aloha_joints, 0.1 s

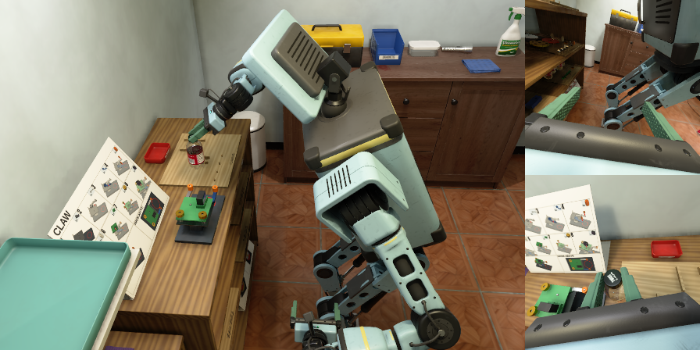R joints 146 48 -113 127 51 -62 -96, 556 -165 1067, 78 15 -60, 19 -98 0, 30. L joints -16 32 20 109 -70 96 -107, 166 287 752, -8 -96 -27, -100 8 1, 110. Torso joints 405. Base. Camera 260 990 1839, 5 -77 -63, -100 -2 -4
[-0.275, 0.560, 0.350, 1.903, -1.216, 1.677, -1.873, 1.00, 2.549, 0.832, -1.966, 2.224, 0.895, -1.081, -1.683, 0.27, 0.405, 0.000, 0.000, 0.000]

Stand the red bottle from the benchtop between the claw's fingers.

[-0.275, 0.560, 0.350, 1.903, -1.216, 1.677, -1.874, 1.00, 2.563, 0.718, -1.926, 2.260, 0.918, -1.130, -1.599, 0.17, 0.406, 0.000, 0.000, 0.000]
